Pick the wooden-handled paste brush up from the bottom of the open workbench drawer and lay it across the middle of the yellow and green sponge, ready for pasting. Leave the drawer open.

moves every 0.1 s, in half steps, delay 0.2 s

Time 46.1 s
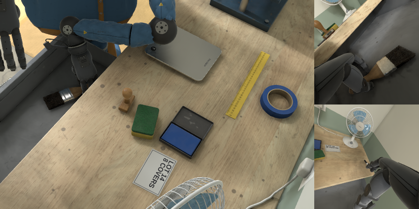C556 R435680406500600500523500403096t517487622i529606624m506607625r482607621e361665442 L464786454500600500448500585027t517477624i525432625m506433625r487459566e528727475

Lt500495500i500505500m500506500
Lt500500499i499505500m500501500
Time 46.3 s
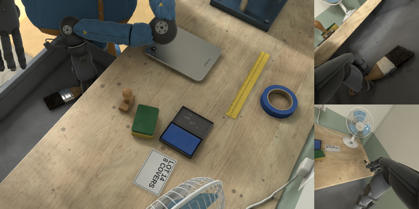C556 R435680406500600500523500403096t517487622i529606624m506607625r482607621e361665442 L464786454500600500448500585022t517474624i525435625m506437625r487459566e528727475

Lt500495498i500502499m500503498
Lt501489497i500503498m500505497r500500498
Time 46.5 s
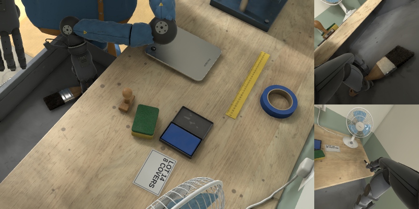C556 R435680406500600500523500403096t517487622i529606624m506607625r482607621e361665442 L464786454500600500448500585019t517474624i525437625m506439626r487459566e528727475

Lt501484496i500504498m500507497r500500497
Li500505499r500500497
